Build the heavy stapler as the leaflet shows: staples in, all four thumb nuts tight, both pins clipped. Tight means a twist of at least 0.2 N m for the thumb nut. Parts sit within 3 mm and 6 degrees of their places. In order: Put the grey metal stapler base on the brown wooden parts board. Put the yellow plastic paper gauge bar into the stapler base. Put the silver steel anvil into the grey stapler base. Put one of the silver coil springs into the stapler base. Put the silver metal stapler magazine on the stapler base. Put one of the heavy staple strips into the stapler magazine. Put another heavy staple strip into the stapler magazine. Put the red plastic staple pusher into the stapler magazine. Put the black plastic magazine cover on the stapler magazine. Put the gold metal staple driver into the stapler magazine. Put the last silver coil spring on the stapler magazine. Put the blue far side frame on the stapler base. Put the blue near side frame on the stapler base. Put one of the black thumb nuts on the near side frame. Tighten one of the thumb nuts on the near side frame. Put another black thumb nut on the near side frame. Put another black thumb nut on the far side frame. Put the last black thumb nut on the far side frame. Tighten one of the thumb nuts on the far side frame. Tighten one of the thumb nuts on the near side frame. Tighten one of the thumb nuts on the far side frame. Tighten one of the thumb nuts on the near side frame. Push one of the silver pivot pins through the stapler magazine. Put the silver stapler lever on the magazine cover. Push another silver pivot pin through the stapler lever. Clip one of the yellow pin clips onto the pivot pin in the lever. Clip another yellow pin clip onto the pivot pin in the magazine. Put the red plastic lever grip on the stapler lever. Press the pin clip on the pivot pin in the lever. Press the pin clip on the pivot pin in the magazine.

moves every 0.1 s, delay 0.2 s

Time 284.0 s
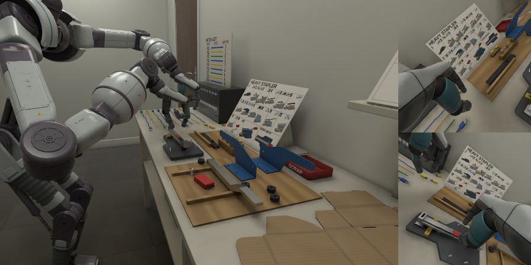C517 R481567506506600501595494530017t521533653i523585656m509555592e412555398 L492560568500600500400500503013t522465654i523419655m509446593e413476668

Rt501469496i500527495
Ri500515496
hold
hold
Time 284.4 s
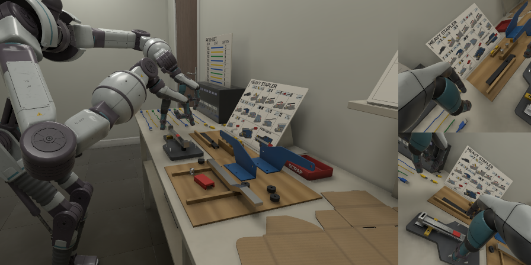C517 R481567506506600501595494530078t521491653i522625654m509555592e412555398 L493560568500600500400500503013t522465654i523419655m509446593e413476668

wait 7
R501500501t500508501i500490502
R503499501t500512501i500486502
R506499502500500501500t500514501i500485501
R510499503t500512500i500488500
